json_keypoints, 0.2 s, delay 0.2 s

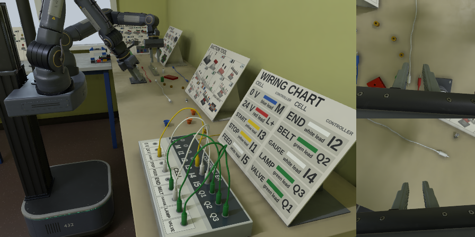R 440 -104 907, 46 10 -88, 46 -87 14, 26. L 576 141 935, 0 -25 -97, -100 -1 0, 26. Base. Camera 306 -1377 1267, 24 88 -42, 97 -26 0
{"right": {"points": [385.0, -115.7, 1012.4, 429.8, -83.7, 903.3, 451.0, -123.6, 909.8]}, "left": {"points": [575.1, 171.1, 1050.6, 552.5, 140.3, 934.5, 598.8, 140.8, 934.6]}, "base": [0.0, 0.0, 0.000]}

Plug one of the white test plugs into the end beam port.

{"right": {"points": [419.6, -111.9, 1010.4, 450.4, -93.1, 893.7, 476.4, -129.2, 903.6]}, "left": {"points": [571.0, 203.4, 1060.8, 547.7, 193.7, 941.3, 594.0, 193.8, 941.2]}, "base": [0.0, 0.1, 0.000]}
